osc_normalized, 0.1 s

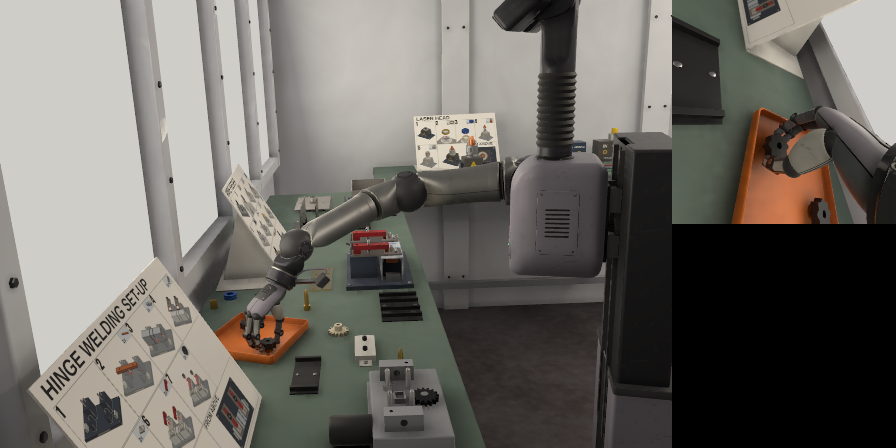R 586 157 873, 0 0 -100, 56 83 0, 28, tips 13 17 105, 20 57 106, 5 57 106, -8 34 55. Base. Camera 110 1194 1403, 28 -93 -25, -96 -28 -5

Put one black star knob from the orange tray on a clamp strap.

[0.000, 0.000, 0.000, 0.000, 0.000, 0.000, 0.75, 0.000, 0.000, 0.000, 0.000, 0.000, 0.000, 0.000, 0.000, 0.000, 0.000, 0.000, 0.000, 0.000, 0.000, 0.000]
